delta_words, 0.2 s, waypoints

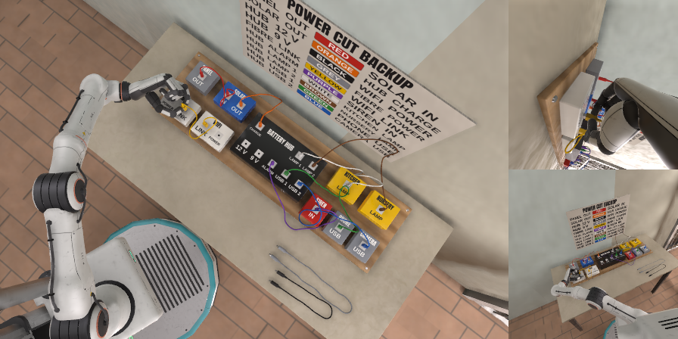R -243 1204 398, 76 36 -54, 59 -4 80, 0, tips 25 52 154, 27 79 157, 9 64 89, -15 61 79, -31 60 72. Base. Camera 1277, 0 99 15, 100 0 0

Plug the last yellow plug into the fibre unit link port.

R right 0 tipaway 0t502509496i501491496m500499501r500500500l501500500 B500501500
